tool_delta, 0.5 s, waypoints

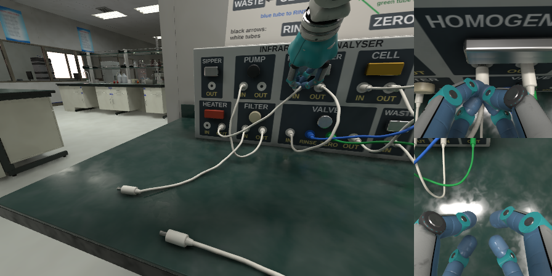R 469 -33 137, 18 82 54, 49 40 -77, 22, tips 0 -18 123, 18 0 123, 0 18 123, -18 0 123. L 225 6 431, 25 68 69, 83 -52 21, 0, tips 0 2 121, 6 0 124, 0 -10 123, -9 0 123. Base. Head 19 19. Camera 194, 0 33 95, 100 0 0

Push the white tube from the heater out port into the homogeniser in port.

R500500500500500500501t500500500i500500500m500500500r500500500 L503504505t500481485i467500472m500529476r529500476
